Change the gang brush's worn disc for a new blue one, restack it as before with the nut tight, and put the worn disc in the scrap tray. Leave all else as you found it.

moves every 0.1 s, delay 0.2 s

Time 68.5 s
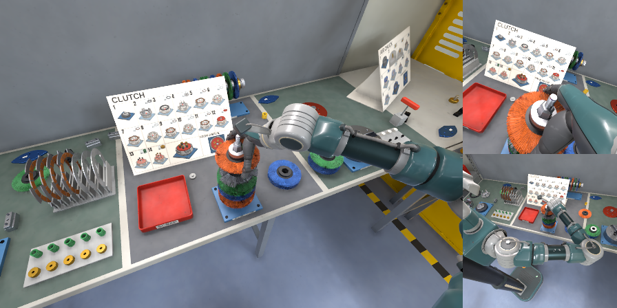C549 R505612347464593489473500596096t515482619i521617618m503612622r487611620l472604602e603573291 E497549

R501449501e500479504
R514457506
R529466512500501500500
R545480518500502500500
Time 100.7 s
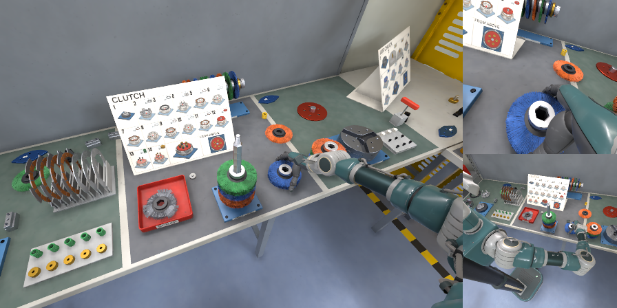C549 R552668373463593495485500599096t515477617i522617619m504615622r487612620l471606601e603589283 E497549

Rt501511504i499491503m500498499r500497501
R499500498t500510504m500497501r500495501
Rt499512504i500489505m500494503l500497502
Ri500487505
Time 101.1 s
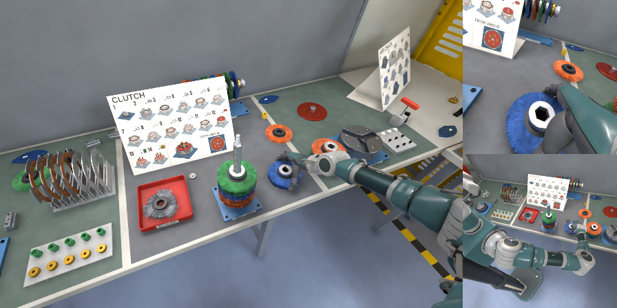C549 R552668373464593495485500599096t516479618i521615619m504614619r488612619l471608600e603589283 E497549

Rt499509503i499485506r500497501
Rr500498501
R499499498
R499494497e502494502
R499486498
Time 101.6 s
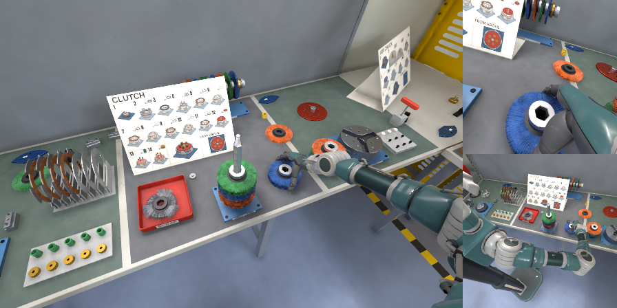C549 R552668373463593495485500599096t515480619i522616619m504613621r488610620l471605602e604589283 E497549

R499471500r500497501
R498460499
R499452499
R499449500500499500500
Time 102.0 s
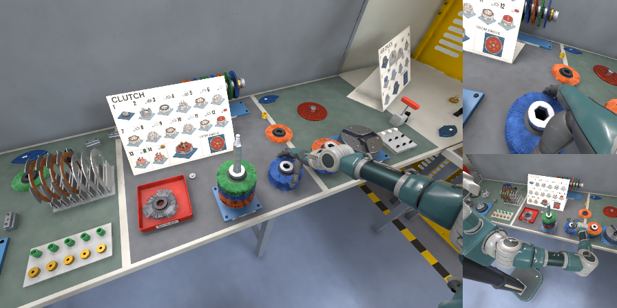C549 R552658373464593495485500599096t515480619i521615619m504613621r487608620l471605602e607583282 E497549

R499448500500498500500
R499448499
R498448499500499500500e506480499
R497448499500499500500t498508502
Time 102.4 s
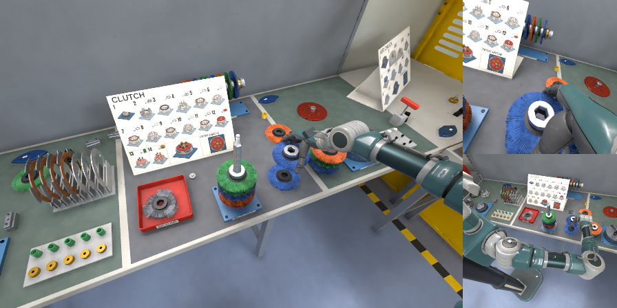C549 R552636373464593494484500599096t515480619i521616619m504613621r487608620l471605602e611575280 E497549

R495448497500498500500
R492449495
R487450493499497500500
R483452491499496500500
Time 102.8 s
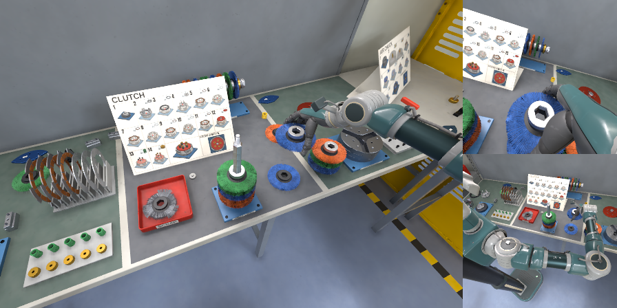C549 R550614372463593493482500598096t515480619i521616619m504613621r487608620l471605602e613567279 E497549

R476455488500496501500e498485506
R469459483500496501500t497507502r501498501
R459463477500495501500
R449468473500494501500
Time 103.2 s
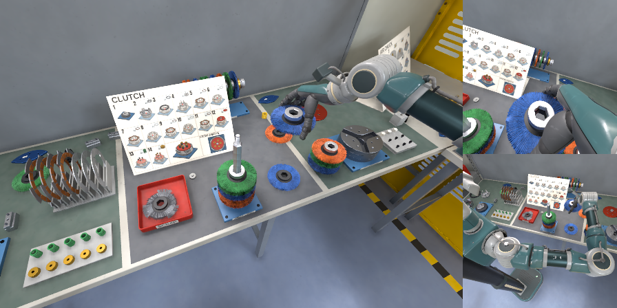C549 R540595367463592491476500597096t515480619i521616619m504613621r487608620l471605602e613561281 E497549

R442478470500493500500r500496501
R441488468500493500500
R447500471500494501500
R457510476500495501500e488503514
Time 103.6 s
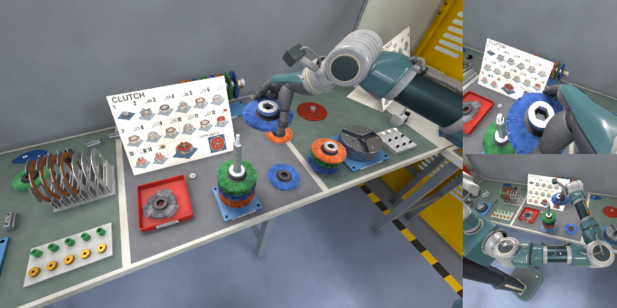C549 R517585354464592487467500594096t514480619i521615619m504613621r487608620l471605602e608559289 E497549

R474518485499497501500t499507502m501497501r500498502e494504507
R490518493
R498512497i499485505r500496501
Rr500494502
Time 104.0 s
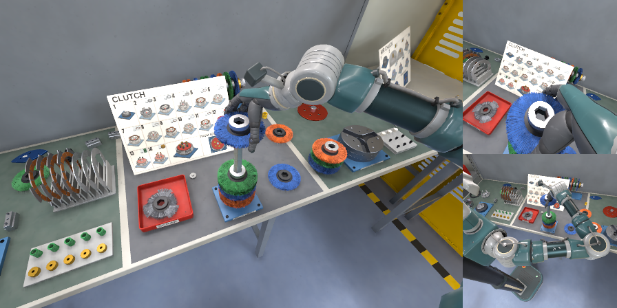C549 R505591347463592485462501593096t514480619i521615620m504613621r487609621l471605602e604561293 E497549

hold
hold
R496508500500499500500
R495516501
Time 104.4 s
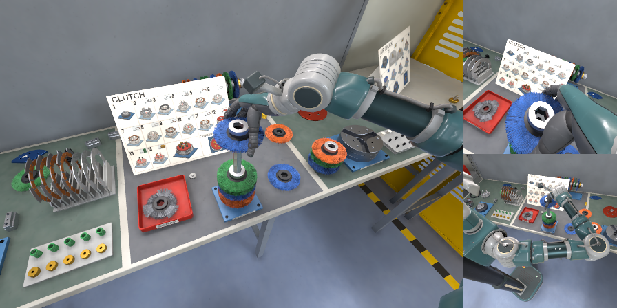C549 R505592347463592485462501593096t515479619i521614620m504612622r487607622l471605602e604561293 E497549

R496518501m500498500r501496501
R499516500501500500500
R500513498
R500510498
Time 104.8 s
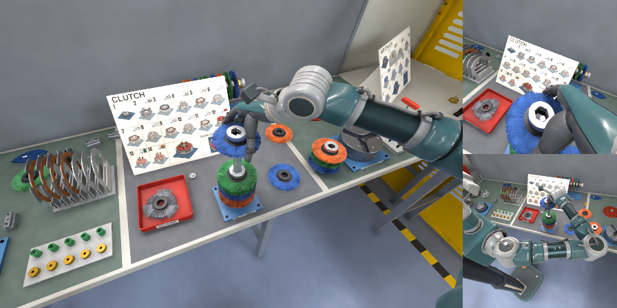C549 R504600348463592484461500592096t515479619i521614620m504612621r487607622l471605602e604565293 E497549

R498510498
R497512499
R497508499
R497501498
